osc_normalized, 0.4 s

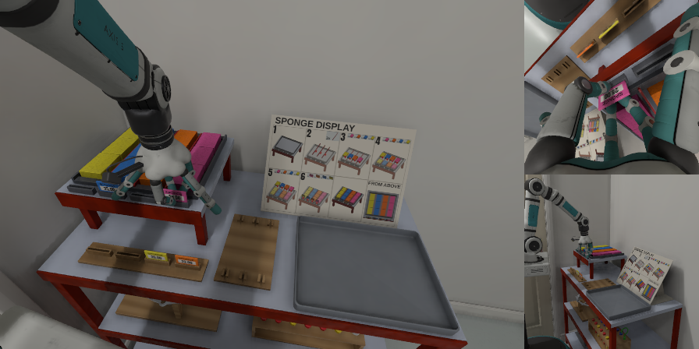R 451 138 194, 9 1 -100, 98 15 9, 18, tips 0 -17 146, 113 -37 129, 10 14 147, -11 14 147, -109 -35 133. Base. Camera 99 -156 596, 76 20 -62, 29 -96 5

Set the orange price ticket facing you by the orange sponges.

[-0.020, -0.003, 0.002, 0.000, 0.000, 0.000, 0.77, 0.000, 0.000, 0.000, 0.000, 0.000, 0.000, 0.000, 0.000, 0.000, 0.000, 0.000, 0.000, 0.000, 0.000, 0.000, 0.000, 0.000, 0.000]
